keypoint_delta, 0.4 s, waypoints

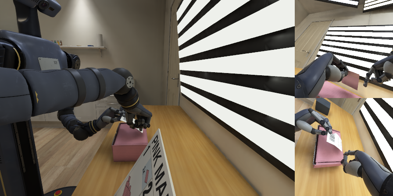R -42 240 460, -4 100 -7, 50 9 86, 0, tips 33 78 95, 28 110 122, 5 41 64, -10 37 59, -22 37 55. L -106 225 599, 95 0 -33, -22 74 -64, 0, tips 16 -43 124, 22 -50 125, 4 -51 124, -12 -50 121, -28 -49 109. Base. Camera 376, 0 22 98, 100 -2 0

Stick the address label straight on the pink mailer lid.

R509508517502500498500500499t500499500i500500500m500500500r500500500l500500499 L501511490504500511503500512t502492497i499508497m500502499r500500500l500499500 B500500500
